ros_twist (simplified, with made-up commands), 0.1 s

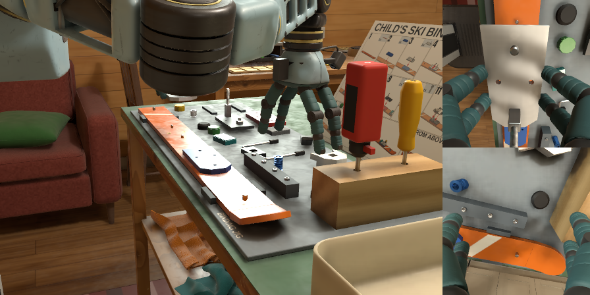R 458 -298 929, 0 0 -100, 26 -97 0, 112, tips 19 -66 131, 19 66 131, -19 66 131, -19 -66 131. L 353 58 943, 0 0 -100, 100 0 0, 53, tips 19 33 130, 19 -36 131, -19 -36 131, -19 33 131. Base. Camera 89 -955 1140, 32 90 -30, 94 -34 0

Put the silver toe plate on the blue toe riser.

right_twist: {linear: {x: 0.000, y: 0.000, z: 0.000}, angular: {x: 0.00, y: 0.00, z: 0.00}}
right_gripper: {position: 0.112}
right_thumb: {thumb_x: 0.000, thumb_y: 0.000, thumb_z: 0.000}
right_index: {index_x: 0.000, index_y: 0.000, index_z: 0.000}
right_middle: {middle_x: 0.000, middle_y: 0.000, middle_z: 0.000}
right_ring: {ring_x: 0.000, ring_y: 0.000, ring_z: 0.000}
left_twist: {linear: {x: 0.000, y: 0.000, z: 0.000}, angular: {x: 0.00, y: 0.00, z: 0.00}}
left_gripper: {position: 0.038}
left_thumb: {thumb_x: 0.000, thumb_y: 0.000, thumb_z: 0.000}
left_index: {index_x: 0.000, index_y: 0.000, index_z: 0.000}
left_middle: {middle_x: 0.000, middle_y: 0.000, middle_z: 0.000}
left_ring: {ring_x: 0.000, ring_y: 0.000, ring_z: 0.000}
cmd_vel: {linear: {x: 0.000, y: 0.000}, angular: {z: 0.00}}
